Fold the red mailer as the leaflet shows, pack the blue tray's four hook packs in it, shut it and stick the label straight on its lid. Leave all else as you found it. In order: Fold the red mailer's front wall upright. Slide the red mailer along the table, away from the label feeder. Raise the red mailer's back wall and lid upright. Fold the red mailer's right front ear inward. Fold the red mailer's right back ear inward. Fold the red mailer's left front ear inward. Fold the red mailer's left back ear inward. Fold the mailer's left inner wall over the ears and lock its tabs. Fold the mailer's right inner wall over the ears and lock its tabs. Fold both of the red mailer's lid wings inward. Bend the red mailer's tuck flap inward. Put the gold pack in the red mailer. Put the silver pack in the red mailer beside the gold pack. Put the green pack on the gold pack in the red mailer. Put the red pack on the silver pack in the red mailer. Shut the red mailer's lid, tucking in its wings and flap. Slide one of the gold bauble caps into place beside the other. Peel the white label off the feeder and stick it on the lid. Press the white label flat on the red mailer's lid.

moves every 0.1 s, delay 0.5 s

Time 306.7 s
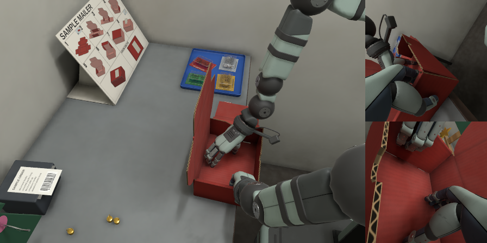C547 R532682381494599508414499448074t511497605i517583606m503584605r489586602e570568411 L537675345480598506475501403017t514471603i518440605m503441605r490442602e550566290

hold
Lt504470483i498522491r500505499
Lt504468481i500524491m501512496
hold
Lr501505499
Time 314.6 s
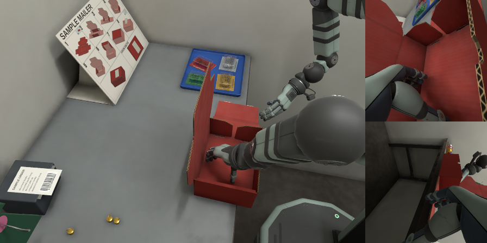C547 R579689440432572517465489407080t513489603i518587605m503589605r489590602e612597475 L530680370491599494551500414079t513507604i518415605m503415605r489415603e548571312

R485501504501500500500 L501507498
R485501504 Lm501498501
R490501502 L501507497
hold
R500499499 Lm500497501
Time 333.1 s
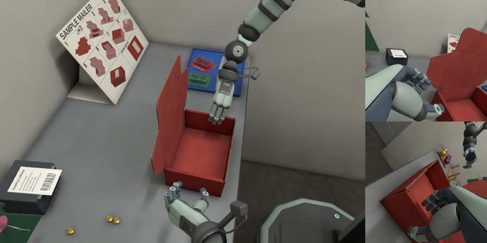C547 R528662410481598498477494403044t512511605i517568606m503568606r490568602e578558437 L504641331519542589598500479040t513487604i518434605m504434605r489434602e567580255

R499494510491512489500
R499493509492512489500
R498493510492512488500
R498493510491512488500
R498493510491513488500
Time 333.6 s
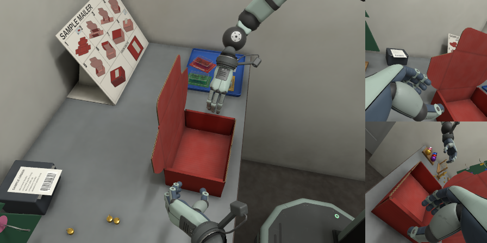C547 R528655414496599486459486410044t512511605i517568606m503568606r490568602e581559446 L504641331519542589598500479040t513487604i518434605m504434605r489434602e567580255

R498493511492513489500
R499494511492512489500
R500493510491512488500
R500494510491512488500
R500494510492512489500
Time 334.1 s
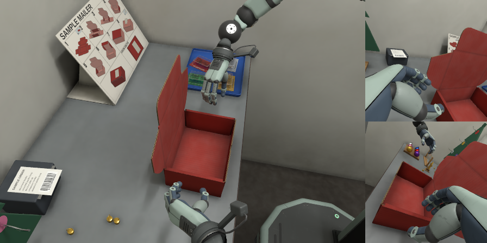C547 R527651419513594469436484425044t512511605i517568606m503568606r490568602e585564453 L504641331519542589598500479040t513487604i518434605m504434605r489434602e567580255

R499493511492513489500
R500493511491513488500 L499499500501499500500
R500494511491512488500 L494498500502499499500
R498494510491512491500 L490497501503499499500
R495495510491512496500 L488498500503499500500
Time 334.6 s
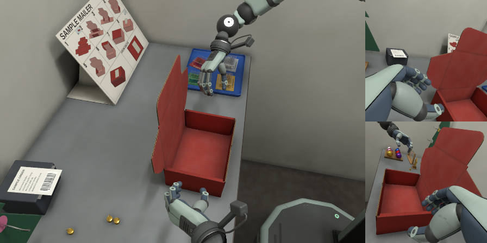C547 R526648424523584450418490444044t512511605i517568606m503568606r490568602e589568460 L504641331519542589598500479040t513487604i518434605m504434605r489434602e567580255

R494496510491512499500t500501500i500499500m500499500r500499500 L488497500504498500500
R494496511490512499500 L489497500504498499500
R494496511490513499500 L489497500503499499500
R493497512490513500500 L490498501503499500500
R493497511490513500500i500499500m500499500r500499500 L490498501504499500500
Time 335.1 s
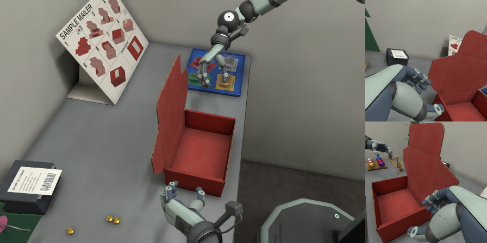C547 R525644429524569432406499466044t512511605i517568606m503568606r490568602e594573466 L500640331518539590598500480040t513487604i518434605m504434605r489434602e566582257

R493496511490512499500 L489498500504498499500
R493495510491512499500t500501500 L489497500503498500500
R494496510491513499500 L489498500503499500500
R494496509490513499500i500499500m500499500r500499500 L489497504503498499500
R493495510490512500500 L490496510504496500500
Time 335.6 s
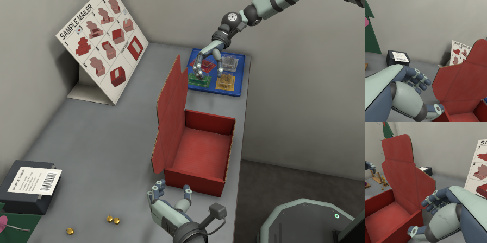C547 R520642435507554416401497490042t513512605i517567606m503567606r490567602e600580470 L494639331517533593598500483040t513487604i518434605m504434605r489434602e563586260

R491496505491512500500 L490497514504494500500
R488496498492514501500 L490498516503494500500
R486497491492514502500 L493499516502495500500t500499500i500501500m500501500r500501500
R485497490492514503500 L498501516
R487499489494511502500t500501500i500499500m500499500r500499500 L501503515t500498500
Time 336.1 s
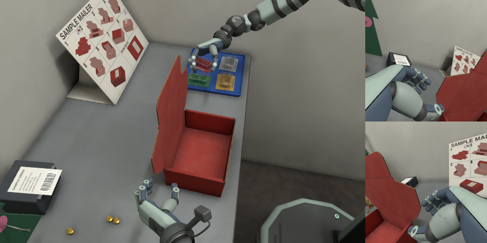C547 R515640440487538409401499514041t513513605i517566606m503566606r490566602e604585473 L487638333514527595599499486040t513487604i518434605m504434605r489434602e560590264

R491501487 L502503515t500493500i500504500m500502500r500501500
R494503486 L502503514t500499500i500501500m500501500r500502500
R495503486500500501500t500506499i500496499m500498499r500499500 L503503514t500494499i500504499m500502499
R496502486t500501500i500499500m500499500r500499500 L502502511t500502500i500499500m500501500r500501500
R496502485t500503500i500498500m500498500
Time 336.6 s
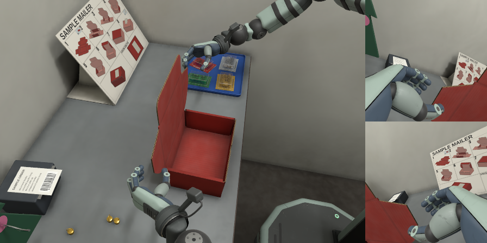C547 R507638438464524410407500538040t513513605i517565606m503565606r490566602e603589472 L482638341506523597600500494039t513486604i518435605m504435605r489435602e558592269

R498502488t500499500i500501500m500499500r500499500
R500500494 L502499500
L502499500
Rm500501500
R501499500
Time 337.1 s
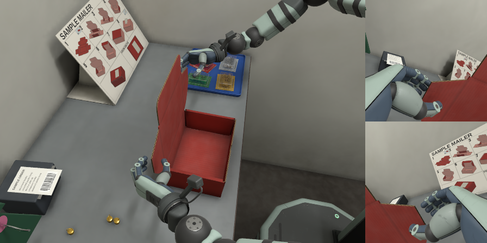C547 R503640431461522411408500540034t513516604i517563605m503564605r490565602e599590469 L483640348506523597600500494032t513482604i518438605m504437605r489436602e556593272

hold
hold
R501499499 L502499498
hold
hold
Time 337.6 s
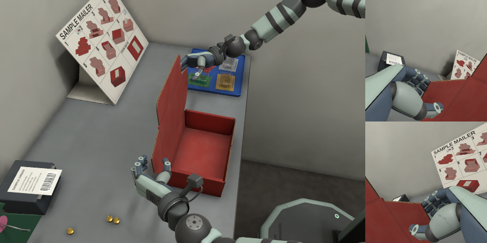C547 R502640429461522410408500540035t513515604i517563605m503563605r490564602e598591468 L483640348506523597600500494035t513484604i518437605m504437605r489436602e556593272

L501499500
hold
Rt500501500i500499500m500498500r500498500 Lt500498500i500502500m500502500r500502500
R502499499500501500500t500504500i500495500m500495500r500495500 Lt500496500i500505500m500504500r500504500
R502498499t500505500i500497500m500499500r500495500 L501498501500499500500t500494499i500503499m500502499r500506500
R502498500500501500500t500500501i501500500m500499500r500499500 Lt500499500i500501500m500501500r500501500
R502498501t500502500i500498500m500497500r500498500 L501499500500499500500t500498500i500502500m500503500r500503500
R502498501500501500500t500505500i500495500m500493500r500495500 L502499500500498500500t500495501i500506501m500507501r500505500
R502498500500502500500i500496500m500495500r500495500 L502499500t500496500i500504500m500504500
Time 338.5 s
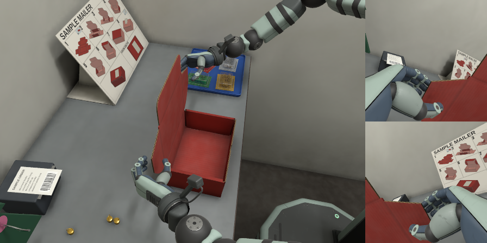C547 R502640429461522411408500540035t513516604i517563605m503563605r490563602e598590468 L483640348506523597600500494033t513484604i518437605m504438605r489437602e556593272

R503498499i500496500m500495500r500495500 L502499500500499500500t500496500i500505500m500505500r500505500
R503498499500501500500t500504500i500496500m500495500r500495500 L501499500500499500500t500495500i500506500m500505500r500505500
R503499500500503500500t500504500i500496500m500495500r500495500 L502499500500497500500i500505500r500505500
R503500500500504500500i500495500m500495500r500495500 L502499500500496500500t500496500i500506500m500505500r500505500
Rt500504500i500495500m500495500r500495500 L502499500t500495500i500506500m500506500r500506500
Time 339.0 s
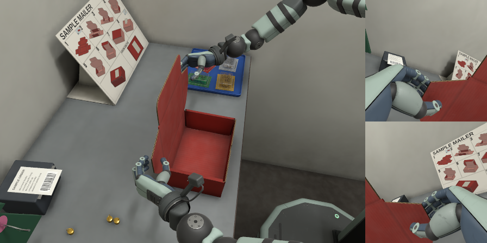C547 R503640429459522411409500542024t513521604i518558605m503557605r490557602e599590469 L483640349504523597600500496022t513478605i518443606m504444605r489444602e556592272

Rt500504500i500495500m500495500r500495500 Lt500495500i500506500r500506500
Rt500504500i500495500m500495500r500495500 Lt499495500i500506500m500506500r500506500
Rt500504500i500495500m500494500r500495500 Lt499495500i500505500m500505500
Rt500505500i500495500r500496500 Lt500495499i500503499m500501499r500502499
R502499499500501500500t500501500i500495500 L502499500500499500500t502485494i499508496m500503498r501504498
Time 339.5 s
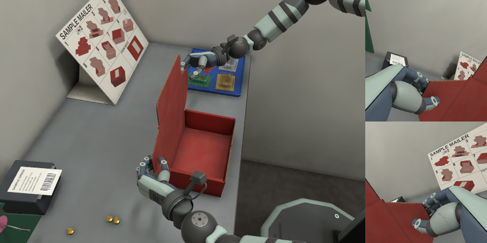C547 R503640429455522413411500546012t513526604i518552605m503550605r490550602e600589470 L483640349500523597600499500010t513472605i518450606m504450605r489451602e557592271

R504499498500505500500t501511496i500495498m501497498r500498499 L505499500500495500500t503475487i498513493m500505496r501505498
R506499497500509500500t502520491i499490495m501494496r501496498 L508499499500491500500t504471484i498514492m500507496r501504499e505501492
R508499496500511500500t503528486i499487492m501492495r501495498e506502504 L510499498500489500500t504471485i499514492m501508496
R508499496500512500500t503526487 L510499498500488500500t504472486i501517492r501505498
R508498495500513500500i500485492m501491495 L510497500501487501500t503474487
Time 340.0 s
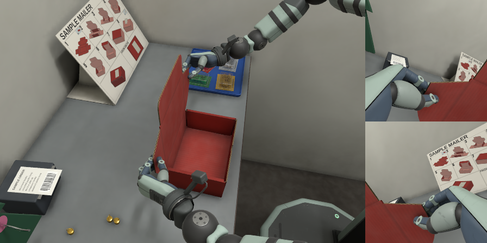C547 R503640429455522414411500546001t513531605i518545606m503544606r489544603e600589470 L483640349500523597600500501000t513469606i518456606m504456605r489456603e557592271

R507498494500513501500i502485493 L510498501501486501500
R508499493500513500500 L510499502500486500500
R508499492500514500500m499490495 L510499503500486500500
R508499491500513500500 L511499504501487500500
R508499489499512500500 L511499506501488500500
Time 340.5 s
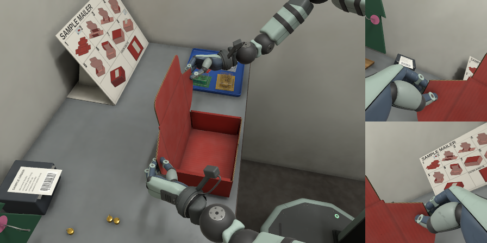C547 R506640428440522423421500562000t513534604i514544604m503543605r490543602e603589472 L487639348482523596598500519000t514466604i519456606m505457605r490457603e560591266

R507499489499511501500 L511499507501489500500
R507499489500510501500t502524488m498489494r501495497 L510499508501490500500
R504499492500506500500 L507500506500494500500
R501500494499502500500
Rm502491495r500496498
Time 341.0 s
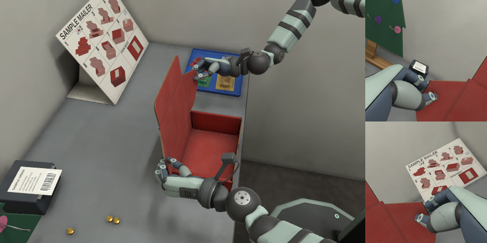C547 R509639426423523441439500579000t514534604i518544605m506543606r490543603e602592470 L491639348458523588590500543000t514466604i518456606m505457605r490457602e560594267

hold
hold
Re493493496
Re486484492
Re482479488 Lt501474487m499509495
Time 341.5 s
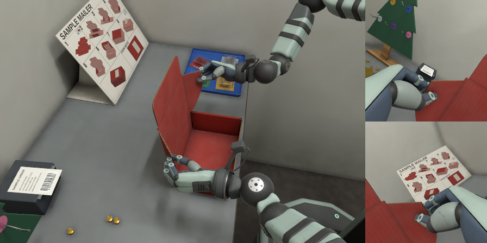C547 R511639423416522451450500587000t514534603i518544605m501543605r490543602e599595468 L493639349447523582584500554000t514466604i518456606m505457605r490458602e558596270

Re482478486
Re482479484
Re482479483
Rt501523489m500490494r501495498e482479481
Re484481480
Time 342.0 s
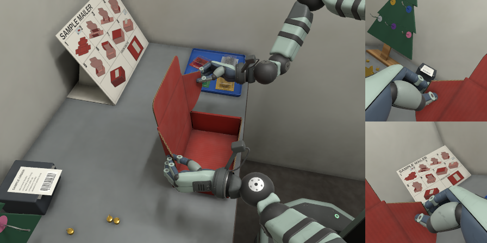C547 R511639423416522451450500587000t514534603i518544605m504543606r489543602e594589465 L493639349447523582584500554000t514466604i518456606m505457605r490458602e558596270

Re484481478
R501500497e485483477 L502501503501500500500
R503500494500503500500e488489480 L505501505501497500500
R505501490500508500500 L508501508500493500500
R505501488500510500500 L509501510500491500500
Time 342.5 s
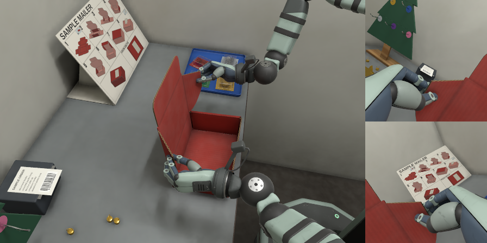C547 R511639423416522451450500586000t514534603i518544605m505543605r490543602e585578456 L493639349447523582584500554000t514466604i517456606m505457605r490458602e558596269

R505502487499509499500i499486493m499489493 L509502511500490500500
R504502487499508499500 L509502511500491500500
R503502487500507500500 L508501510500493500500
R502502487500506500500t501524488i502486493m501491495 L507501510500493500500
R501502488500506500500m502492496 L508501511501494500500e496512529
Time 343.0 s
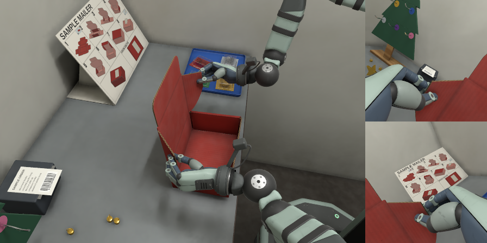C547 R512639422412522458457499590000t514534604i518544605m505543605r490542602e579574447 L495639351441522578580500560000t514466604i517456606m505457605r490458602e557599274

R501502490499505500500 L510501518e508532518
R500501490499504500500i500488494 L507500514500497500500e524553505
R500501490500503500500 L505500509500497501500e531557504
R499500489500502500500t499525487i499488495m500490495 L504500507500497501500e531549508
R498501489499501500500 L503500507500497501500e523533511
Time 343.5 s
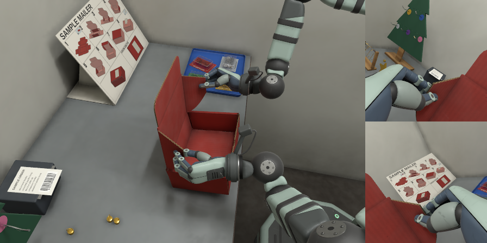C547 R514639416407522472471499596000t514533604i516543604m502542605r490541602e578579446 L498639354430523567569500572000t513467604i517456606m505457604r490458602e553604288

R498501490499500500500 L503500508
R498500490499499500500 L503500509500500500500e507510510
R497500489 L503500510e508512510
R498500490499498500500t498526487i497488495m503490495r500498499 L503500508500501500500r500502499
L503500507
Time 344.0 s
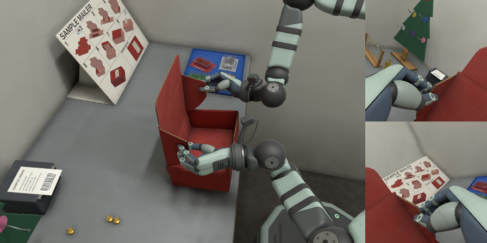C547 R514639413405523481480499598000t515533604i519544605m502544605r490541601e577583444 L500639358425522562563499577000t513467604i517456606m505456604r490459602e566628292

R498500492
Rt497526487i496487494m502488494
hold
Ri497485493m503488493
hold
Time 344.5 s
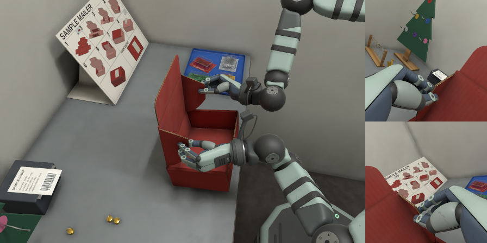C547 R513640412404523484483499599000t515532604i520545605m501544606r490541601e577585443 L500639360423523559561500579000t514467605i517456606m505455605r490459602e569632296

L503499505
R501500493i502484492m504487493 L505498505e505504499
R503499493 L506497504e509508499
R504498493 L507496504e509508499
R503498492t497525488i499486494 L508496504e508507499
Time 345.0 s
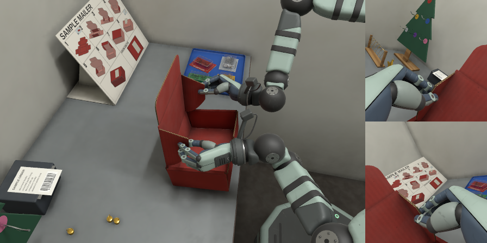C547 R513639412404523484483499599000t513533604i515545605m500545606r489541602e577585443 L500639360423523559561500579000t514467605i517456606m505455605r489459602e569632296

R503498492 L508497504
R504498493i500485494m503486493 L507498504e508506499
R504498493i503483493 L507498503
R503498493 L507498504e507505499
hold
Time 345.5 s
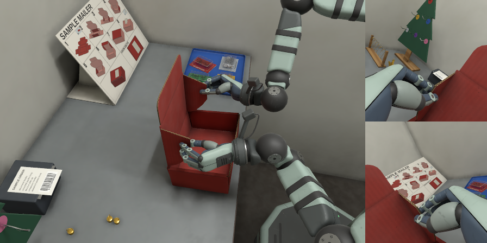C547 R515639411404523484483499599000t514533604i518545605m501545605r489541602e577583443 L501639360423523559561500580000t513467605i517456606m505455605r489458602e573635296

R500499494i502484492m499484491r501498499
hold
hold
R501499493t500529484i500482491m500482490 L505499505t503469483i498521489m500512494
R503499492t501527486i501483491m499485491 L506499504t502471485i498519491m500511495e504504499
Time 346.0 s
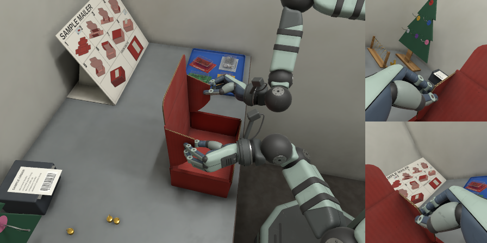C547 R517639410404523483483499599000t512533604i515545605m505546606r489541602e576582441 L504638359423523559561500580000t513467604i517456606m505455605r489458602e576638296

R503498494t500510497i500494498m500495498r500499500 L505499504t501490497i500507498m500504499r500501500
R501498496t500499500i499500500m501501500r500501500 L504498504t500501500i499500500m501500500r500499500e506504499
R500499498i499501500 L502499503i499500500m499500500
R500499500t499501500i500499500 L501499501t499499499i499502499m499501499r500501500e506503497
R500499501t499501500i500499500m501500500 L501499498i500501499m499500499r500501500
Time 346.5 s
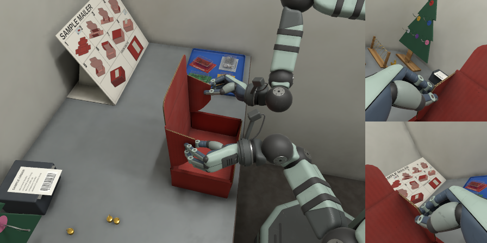C547 R517639410404523484483499599000t512533604i517545605m504546606r490541602e576581441 L504638359423523559561500580000t513467604i518455606m504455605r489458602e577639296

R501499502t499500500i500500499m501501500r500501500 L501498498t500499499i500500499m500499499r500499500e506503498
R501499502t499496499i499504499m501505499r500505500 L500498498t500502500i500493500m500495500r500495500
R503499502t500491499i500509499m500510499r499513500 L502499497t499506500i500487499m500492501r501493499e507504498
R509498502t500488499i501514499m500510499r500514500 L507498493t499510500i500484496m499489501r500489500e512507497
R515496502t501488500i501513500m499511500r500515500 L512497490t499511499i500481495m499488500r499486501e516509495
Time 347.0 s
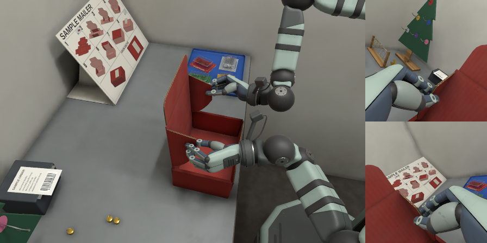C547 R518638410404523481481500598004t513530605i516547606m505548607r490543602e576580441 L505638359424523560562499578003t513470605i517455606m505455605r489458602e580641295

R518496504t501489500i501512500m499510499r500513500 L514496487t500511500i500488499m499488500r500484500e517509494
R519497504t500491501i501509501m499509500r500511500 L514497487t500511500i500492502m499488500r500483499e519508494
R518497504i501505500 L514496488r501490499e519508495
R516497504t500497500i501502500m499503500 L513496490m500496500e518507496
R510498503 L508497494
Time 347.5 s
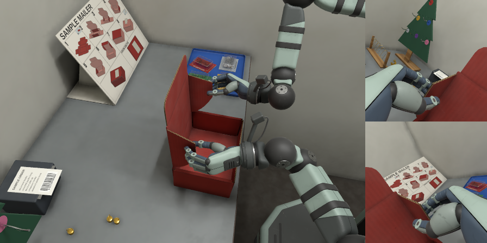C547 R520638411405523481480500598023t512521604i516558605m505558606r489555602e575577440 L506638356424523561563499578020t512476605i517443604m504446605r489449602e586644294

L504498498
L501499499
hold
L500499500500501500500
R503499500501497497500 L500494498499507500500
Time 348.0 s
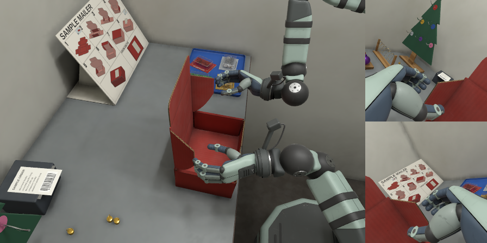C547 R529636414405523481480500598044t512511605i517568605m504568605r490568602e575571437 L513636350424523561563499578044t512489605i517432605m503432605r490432602e595648291

R504499500503494494500 L499490496498513499500
R503498500504493492500 L499488495497516499500e489475449
R503498500504494492500 L499488495497517499500
R504499500503494492500 L499488496497517498500
R503499500503493492500 L499488497497517498500e483446448
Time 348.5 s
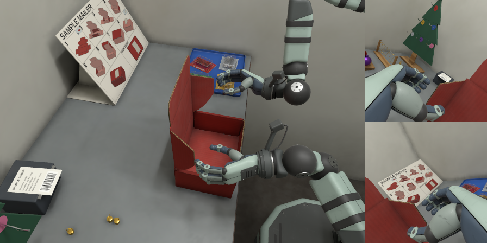C547 R529636414405523480480500598044t512511604i518568605m503568605r490568602e575570437 L513636350425523562564500577044t512489605i517432605m503432605r490432602e594646287

R503500500503493491500 L500488496497517498500e484442455
R504500500503493491500 L501489495497517498500e489445464
R505501501503493492500 L500489495497517498500
R504500500503493493500 L499489495497516497500
R503499499502494494500 L499491496497514498500
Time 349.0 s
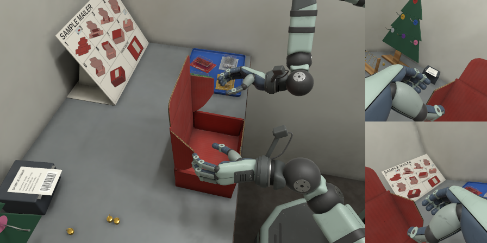C547 R531637413412539471468498595044t512511604i518568605m503568605r490568602e580567447 L512630348447528580584502555044t512489605i517432605m504432605r490432602e587627260

R502499500502495495500 L500493498497511499500
R502500499502496496500 L500493499498509499500
R502499499502496496500 L499493499498508499500i500501500r500501500
R501498497502496497500 L499493502496505500500
R501498502502497497500e532555492 L498493505494503501500
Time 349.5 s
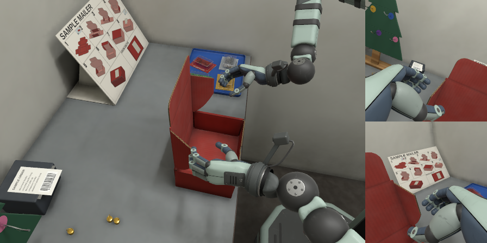C547 R532637412424553463456499590044t513511604i518568605m503568605r490568602e595583467 L512624346473534590596501528044t512489605i517432605m504432605r490432602e584605247

R501497500501497497500e531557484 L498493506494502501500
R502500503501497497500i500499500e531554479 L498493506493501501500t500499500m500501500
R503502500503495498500e531554470 L498490508491502501500
R504507495504492497500 L496487511488503502500
R504507497503494498500e529538467 L496490508490502502500
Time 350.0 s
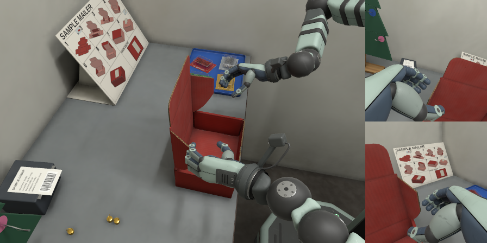C547 R533637411431561460449499586044t513511604i518568605m503568605r490568602e613611470 L512621346486540591599501515044t512489605i517433605m504432605r490432602e581600247

R503503501502498499500e514508493
Re502493509
Re499492511
Re498493509 L501499500
Re498493507
